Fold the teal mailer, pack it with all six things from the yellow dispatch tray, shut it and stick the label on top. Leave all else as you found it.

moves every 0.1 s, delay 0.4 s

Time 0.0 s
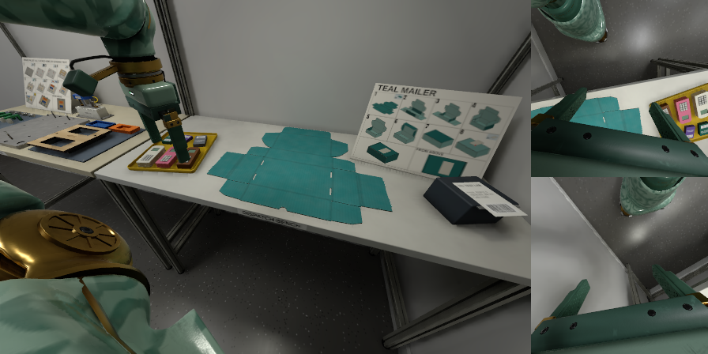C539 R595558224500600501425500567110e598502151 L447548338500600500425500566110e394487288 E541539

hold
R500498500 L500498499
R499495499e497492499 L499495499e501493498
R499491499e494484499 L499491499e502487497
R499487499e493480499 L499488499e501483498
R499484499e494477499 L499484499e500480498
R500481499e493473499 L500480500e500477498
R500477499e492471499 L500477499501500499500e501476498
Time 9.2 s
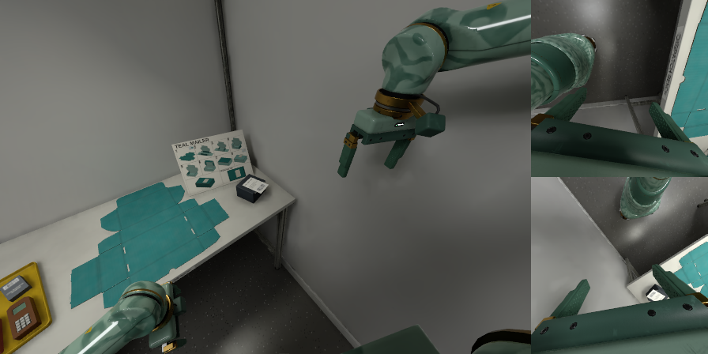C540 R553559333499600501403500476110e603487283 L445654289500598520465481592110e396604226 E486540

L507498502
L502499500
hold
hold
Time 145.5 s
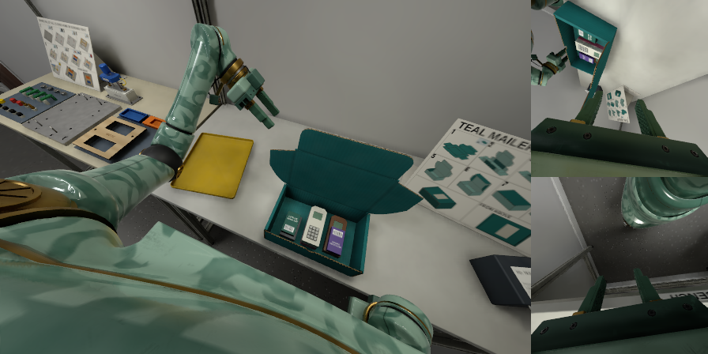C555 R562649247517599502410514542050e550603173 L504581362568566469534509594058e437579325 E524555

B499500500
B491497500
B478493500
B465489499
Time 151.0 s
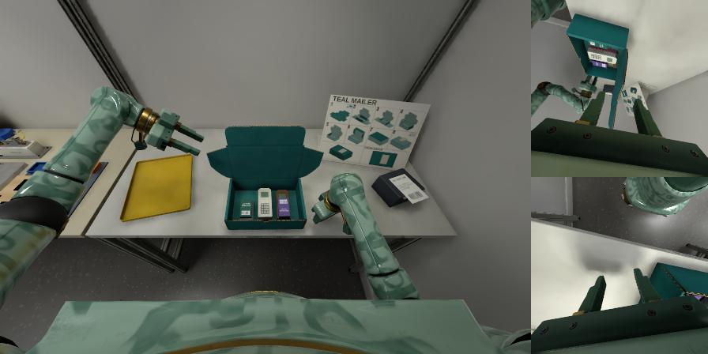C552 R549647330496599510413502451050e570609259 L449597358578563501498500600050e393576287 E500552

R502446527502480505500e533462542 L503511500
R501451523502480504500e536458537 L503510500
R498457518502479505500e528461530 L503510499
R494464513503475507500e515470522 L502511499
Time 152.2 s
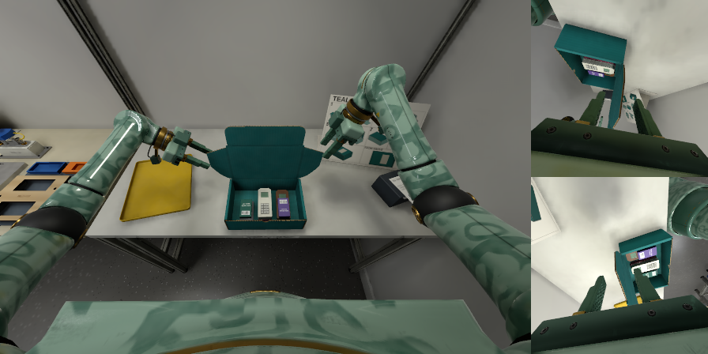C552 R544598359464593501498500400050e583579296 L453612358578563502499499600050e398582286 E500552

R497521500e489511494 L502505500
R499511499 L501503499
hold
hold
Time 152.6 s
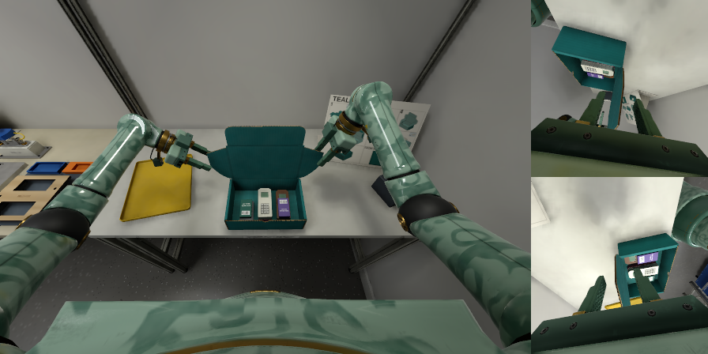C552 R542611359463593500502501400050e578586293 L454615358578563502499499600050e399583286 E500552

hold
hold
hold
R500500500500500500460 L500500500500500500460
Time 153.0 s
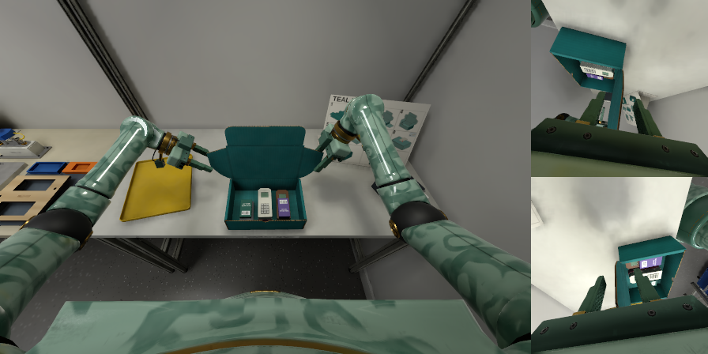C552 R542615359463593500502501400050e577588292 L454616358578563502499499600050e399583285 E500552

R500500500500500500460 L500500500500500500460
R500499500500500500468 L500499499500500500465
L500499499
R500499499
hold
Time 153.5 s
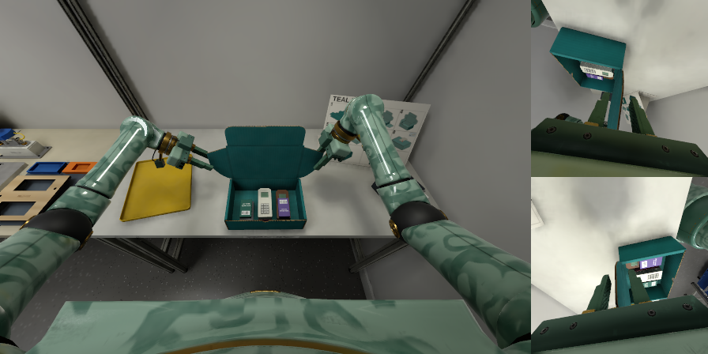C552 R542616359463593500502501400009e576588292 L454616358578563502498499600010e399583286 E500552

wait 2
R500499499498504500500 L500499499499495500500
R500499498495512500500 L500499498495487500500
R498498495493521499500 L501499495493479501500
R497498493493528498500 L503499492493472502500
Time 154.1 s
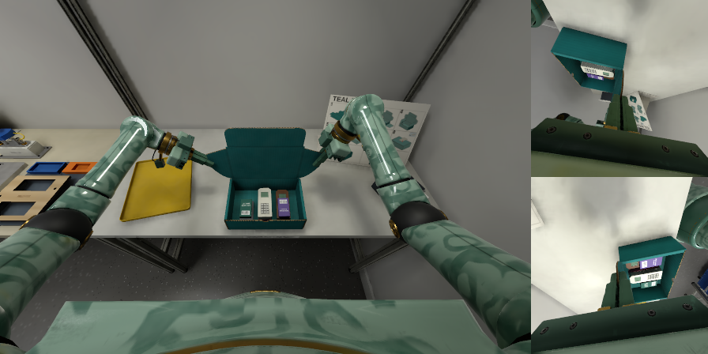C552 R542615359463593500501501400002e576588292 L454616358578563501499500600002e399583286 E500552

R496497491494531498500e505508491 L505499489494469503500
R494497489496533497500e503509489 L507499487495468503500
R492497488498534496500e503510487 L509500486497468504500
R491498487501533497500e502512485 L512501485500468504500e504517476
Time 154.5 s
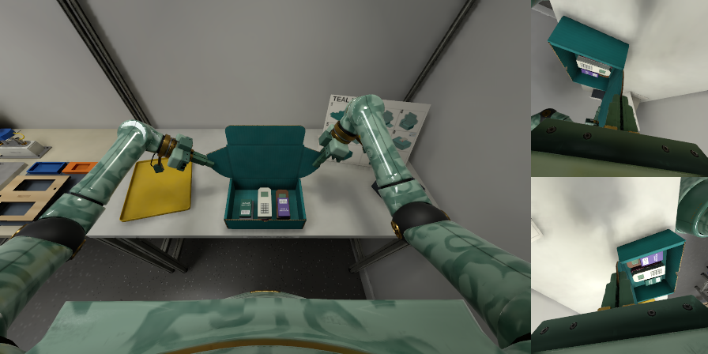C552 R541615358464593502478494403002e579589290 L454616357575564516474507596002e393586276 E500552

R490499487504532497500e499514484 L513503485503469503500e520528477
R490500487505532498500e494514484 L514504486505470503500e534534477
R489501488506531499500e489514485 L514505488505470502500e547536477
R489501490506529500500 L513506491505471501500
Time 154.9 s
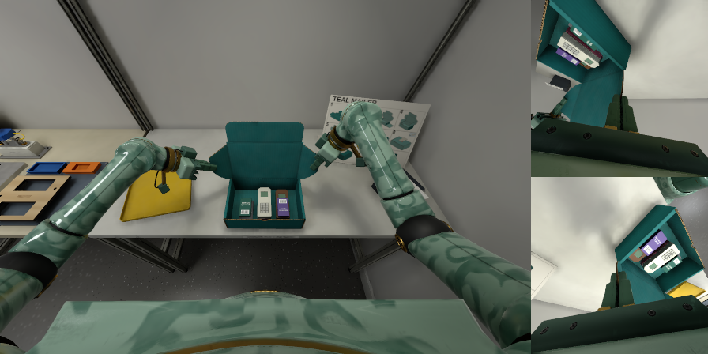C552 R538615353473595515433492427002e580594283 L458615352555568548430508571002e390592263 E500552

R489502491506527501500 L512507492506473500500
R490502492507525502500 L511508493507475500500
R492504492509520503500 L508509493508480499500
R495505491511514503500 L505510492510486499500
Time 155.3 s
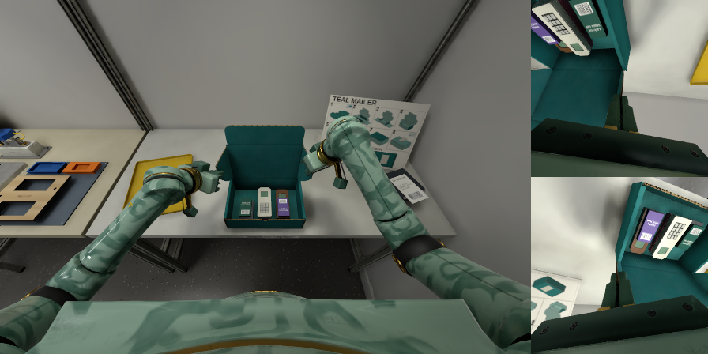C552 R533615348488593534406500466002e576600277 L463615346524563574405501530002e409607253 E500552

R497506490513509502500 L502512491512491500500e501502482
R499508490516504502500 L500514490515495501500e489499483
R501510489518501502500 L498515490517498502500
R501510489518500502500 L498516490517498502500
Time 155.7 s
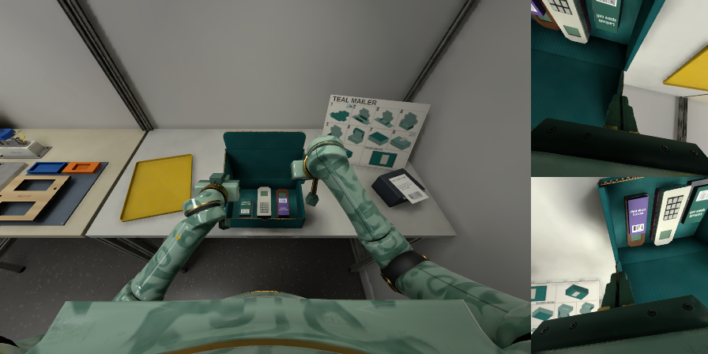C552 R529617345500587549400500500002e572605269 L468617343498552585400502497002e425613243 E500552

R501510490517500502500 L497517491516498501500
R501510492516500502500 L497516493515498502500
R500510493514499503500 L497516495513498502500
R500508494511499503500 L497513496510497501500
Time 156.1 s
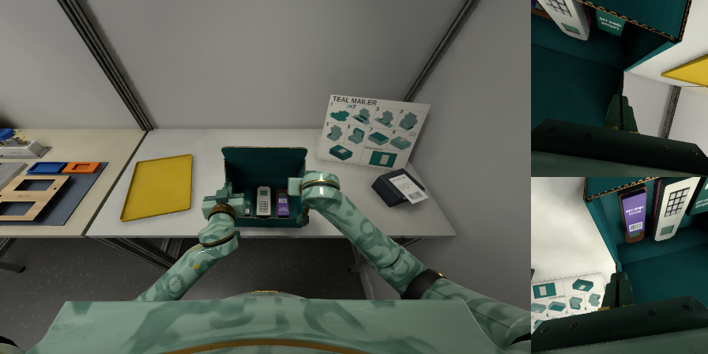C552 R529622340503572569400499505002e583606259 L469621338494528596400504493002e419612235 E500552

R500504495508499503500 L498510498506497501500
R500501497 L498506500502498501500
hold
hold
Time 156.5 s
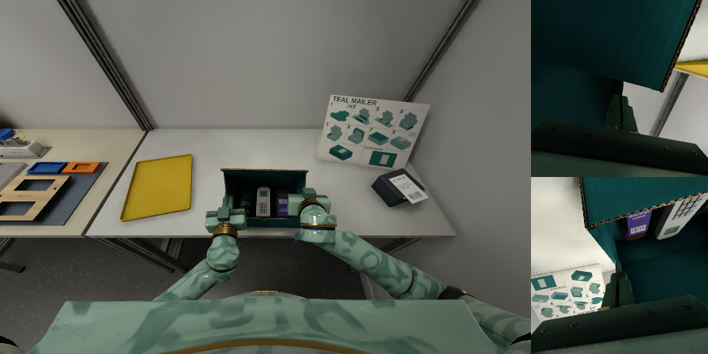C552 R529627338503554584400498505002e588606253 L469627335495506600400505495002e418611233 E500552

R499499496500498503540
R500499491500498503540
R500499478500499503540e510498488
R502502470500499502537
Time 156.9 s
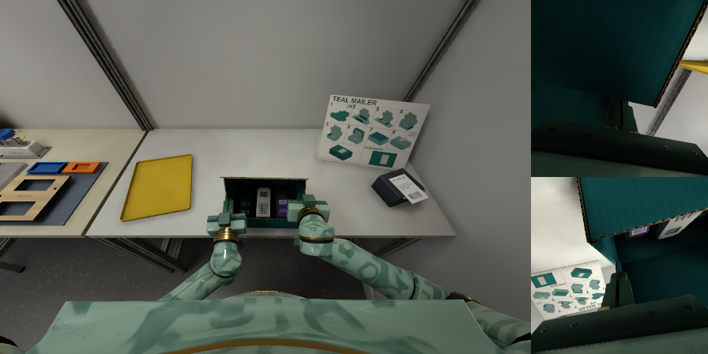C552 R529628337503550586400498505002e589606252 L469628335495501600400506495002e418612233 E500552

R507502473499499500500
R515503480497498499500
R527504492493497498500
R536503503490496496500e536476506
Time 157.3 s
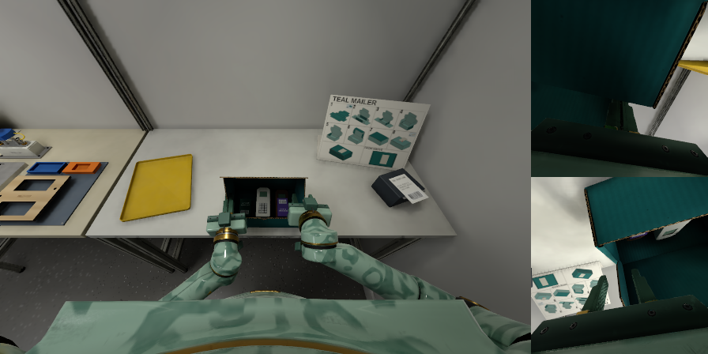C552 R529627330502550586400496504057e592605247 L469628335494502600400506494002e419612233 E500552

R533501512489492492500e534473518
R527499519489488488500e527474526
R520497523488485484500e518476531
R515494525487482481500
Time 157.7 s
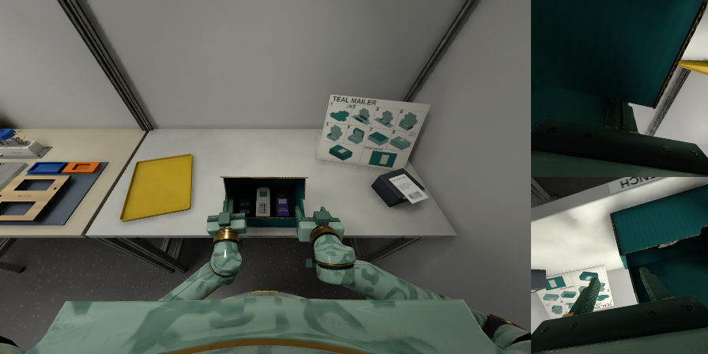C552 R538629323499557582400498500070e604599244 L469628335494502600400505494002e419612233 E500552

R511488521487479482500
R508483515487477484500
R505478508486476487500
R502474503485476488500
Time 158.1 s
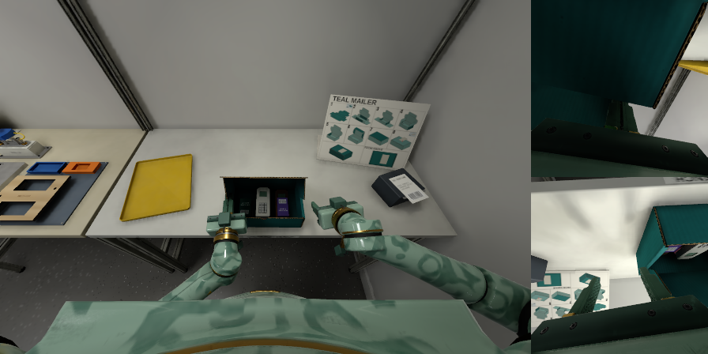C552 R549628332498571571404517480070e612588257 L469628335494501600400505494002e419612233 E500552

R501471501485475489500
R500469502486474489500
R499467503488474489500
R497464504492474491500
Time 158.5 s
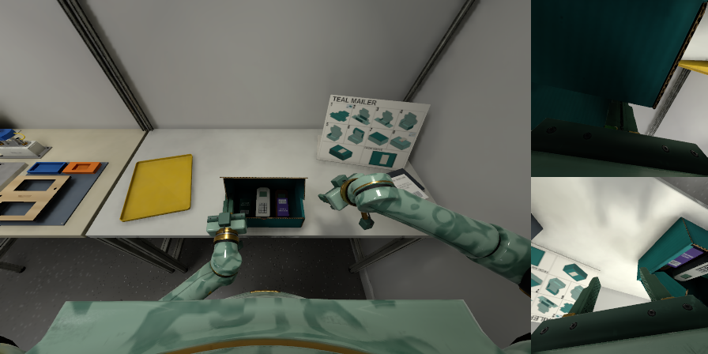C552 R553619338493585553423530443070e616576270 L469628335494501600400505494002e419612233 E500552

R493461506498475493500
R489459508502476494500
R483460509504478496500
R476465508505481497500
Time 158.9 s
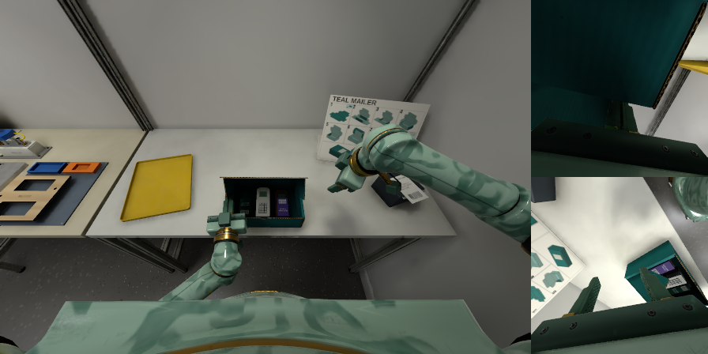C552 R552605338491594533457526414070e615566281 L469628335494501600400505494002e419612233 E500552

R467478505504487498500
R458491502502494499500
R452498500501498500500e464501527
R450502499e461504525
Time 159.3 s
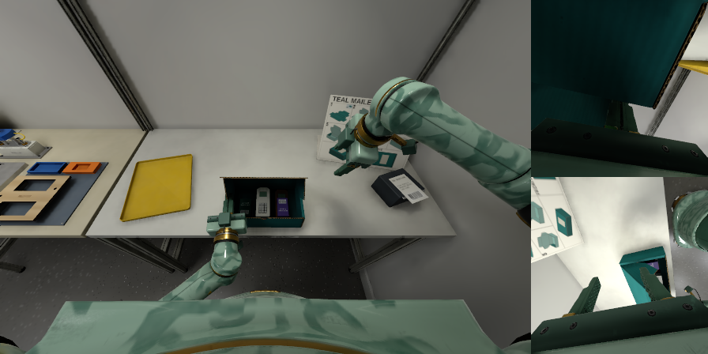C552 R547587342487594532492531405070e611558290 L469628335494501600400505494002e419612233 E500552

R450503499e461502522
R451504498e458499520
R458506495e466502514
R470508491e476505507
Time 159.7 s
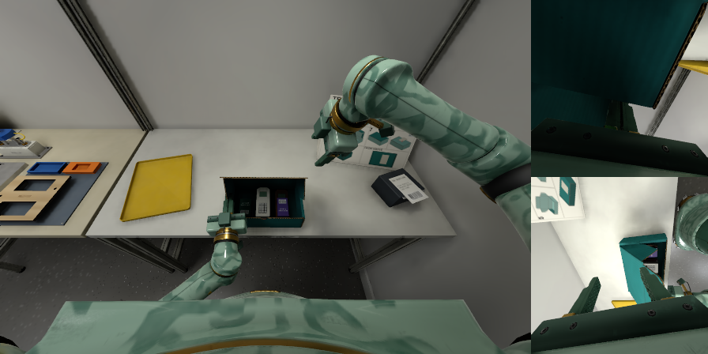C552 R527583342486593533502534406070e596558301 L469628335494501600400505494002e419612233 E500552

R485511486
R496515482
R500519482499500500500
R501521483497500500500
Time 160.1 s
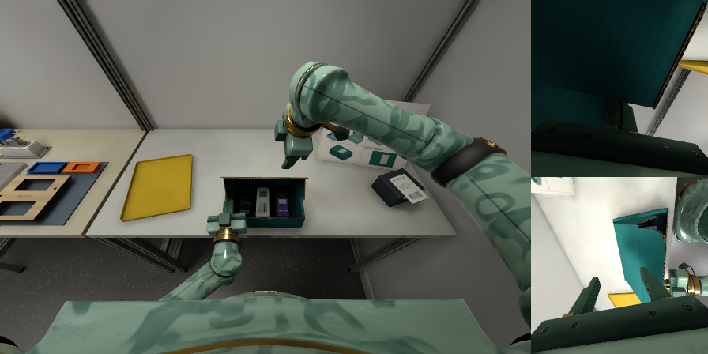C552 R508586341486593533502534406070e581558308 L469628335494501600400505494002e419612233 E500552

R501525487496500500500
R500528491494499500500
R501528496494499500500 L499500501498498501500
R501527501493500500500e497518492
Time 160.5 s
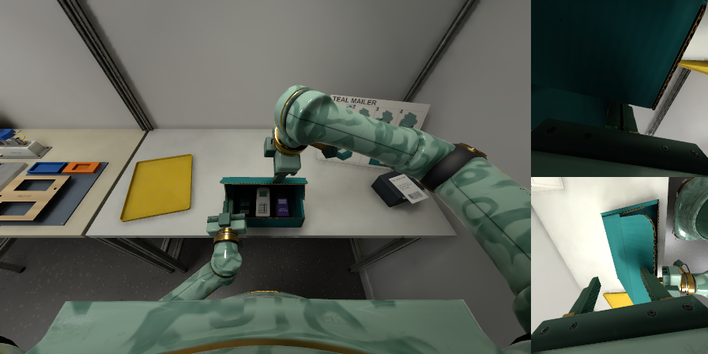C552 R505592334486593533501534406069e582563306 L469629335494500600400505494002e419612233 E500552

R500525505493500499500
R500522508494500499500
R500518511496500500500
R500514511497500500500
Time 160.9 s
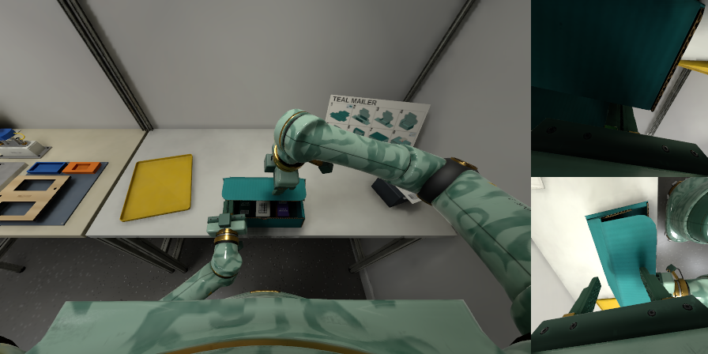C552 R506604332485595526502526404069e582570302 L469629335494500600400505494002e419612233 E500552

R501508507
hold
hold
R500501501
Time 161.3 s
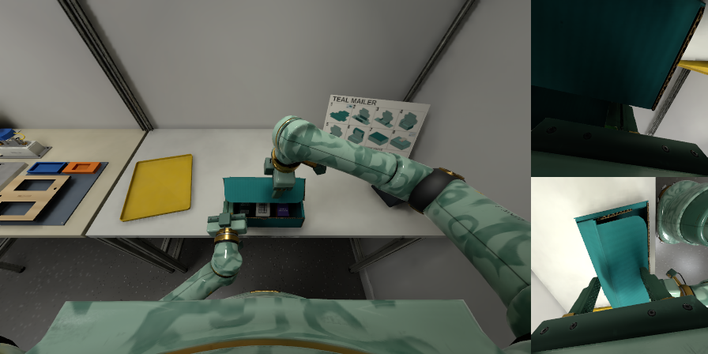C552 R505612335486597517502518402070e579573302 L469629335494501600400505494002e419612233 E500552

R500502501501500500472 L500500500499500500528
R500505501 L500500499
R501508502 L500500496
L500500486
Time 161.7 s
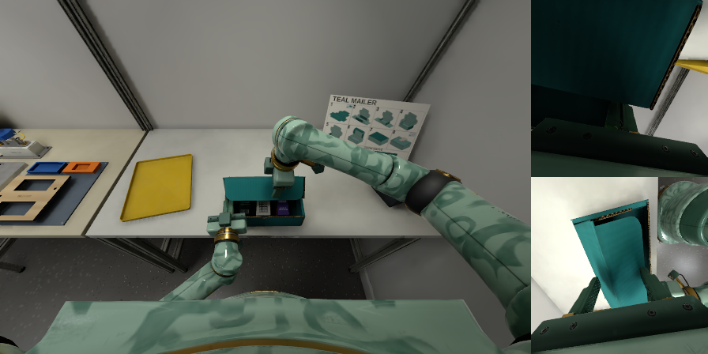C552 R505613336486598516502517401070e579574302 L469629335493501600400505493002e419612233 E500552

R501504500 L499500476
L497500473
R501503501499500500500 L492500475
L478500485e478492489
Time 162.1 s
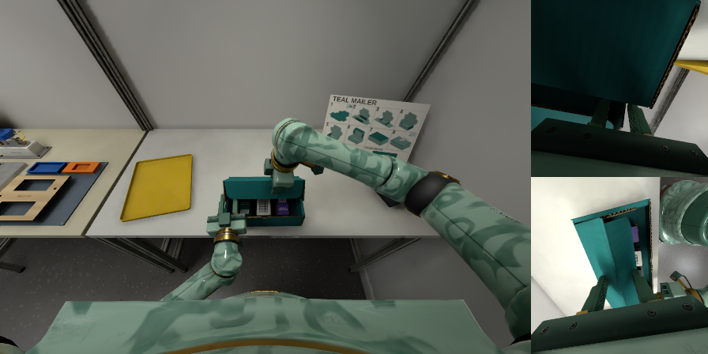C552 R505614337486597518502518402043e579575301 L469629334493502600400505493030e419611231 E500552

L465499495e470489495
R501504500501500500500 L460499500e469486496
R501506498502500500500 L463499502498500500500e472486497
R501509496504500500500 L476496508488500500500e478489500
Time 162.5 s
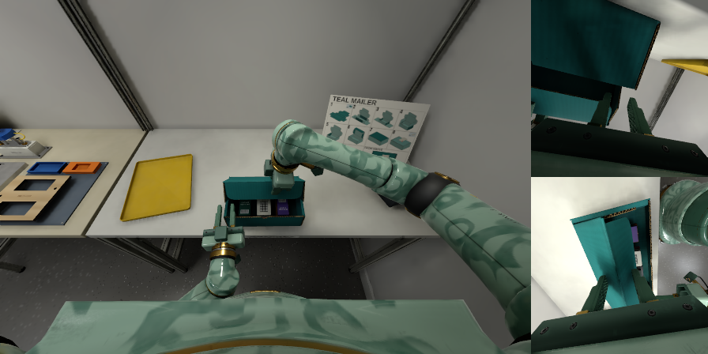C552 R505614337486597517502518402043e579575301 L466629322493502600400505493030e412609224 E500552

R501513494506500500500 L489493513476501500500
R501516493507500500500 L497492514472502500500
R501517492508500500500 L500491514472503500500
R501517493509500501500 L500492514472504500500
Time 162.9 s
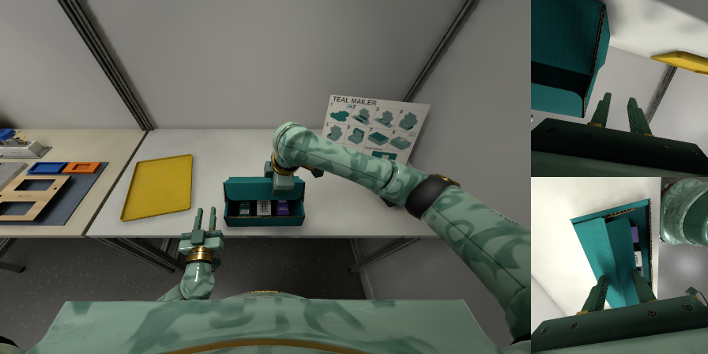C552 R506616336486597520502521402043e580577300 L449629323493507600400504493030e400603223 E500552

R501518494509500501500 L501492515470504499500
R501517495508500500500 L505492515471504497500e516509547
R501517495508500500500 L510492516472504496500e524508552
R501515496507501500500 L513492519473504495500
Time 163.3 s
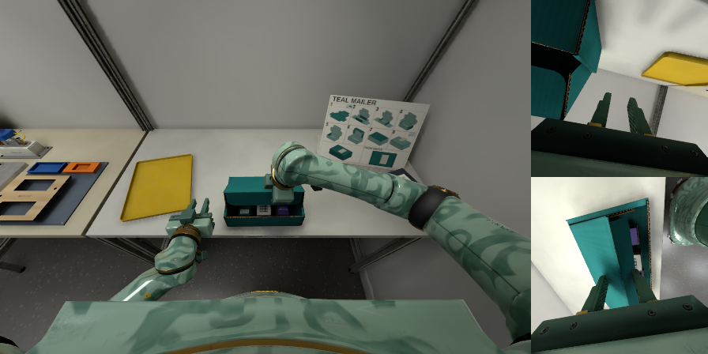C552 R505621332486593533502533406043e582583294 L447625329496545589400501495030e397603231 E500552

R501514497506500500500 L518491522472504492500
R501511498505500500500 L522490524472505490500
R501507499 L524489525472505490500
R501503500500500500500 L518490519478504493500
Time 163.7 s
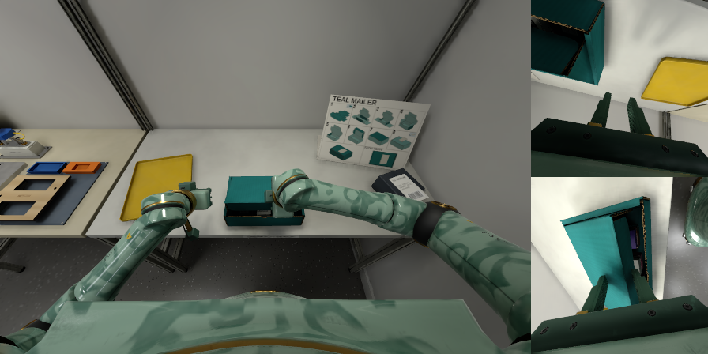C552 R505628330485588545502546411043e584588289 L450621336504578563400504500030e407606253 E500552

R501502500500500500500 L509494508490502496500
hold
L500500499500500500500
hold
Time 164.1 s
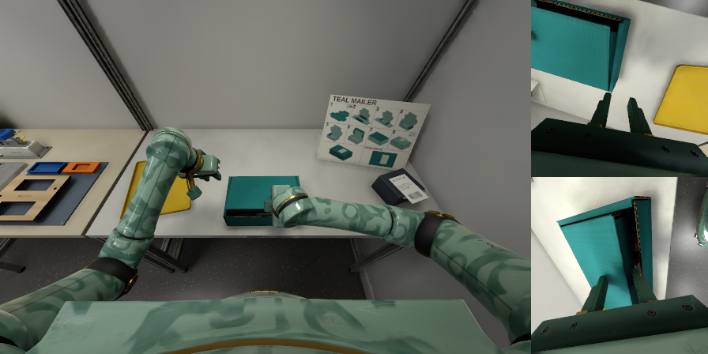C552 R505632329485585551502552414043e584589287 L459616347519595525402519503030e421599279 E500552

L500500500
R501500498496501499517
R501498496489501498500
R500498494484501497500
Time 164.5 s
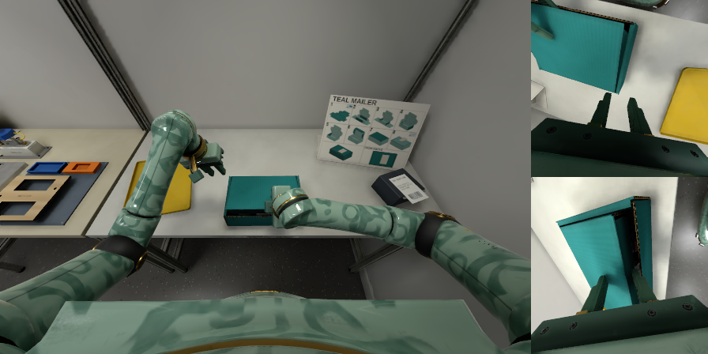C552 R506632329485584551502552415043e584590287 L460616348521596520402520503030e422599280 E500552

R499500494484502497500
R499500495484502496500
R500503495483501495500
R500504496483500495500
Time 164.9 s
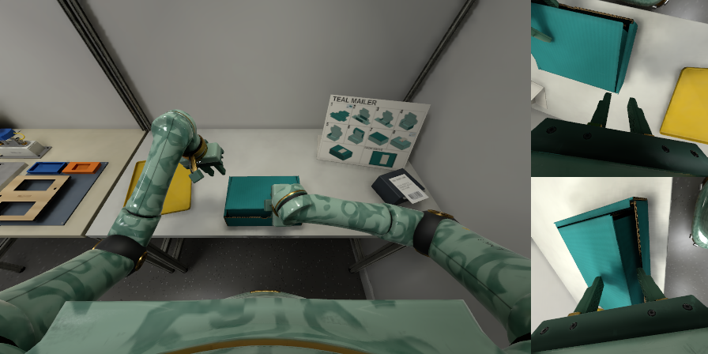C552 R506631328487590542502543410060e582588289 L460616348521596520402520503030e421599280 E500552

R500506497484500495500
R500506498485500496500
R500507499486500497500
R500507499490500498500
